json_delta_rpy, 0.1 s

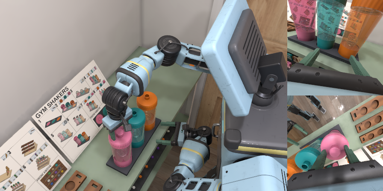R 474 25 231, 0 0 -100, 55 83 0, 56. L 321 -130 56, 97 -4 -22, -4 -100 0, 96. Base. Camera 252 588 1106, 14 -66 -74, -98 -21 0

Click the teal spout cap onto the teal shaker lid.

{"right": {"position": {"x": -0.2, "y": -3.1, "z": 13.3}}}
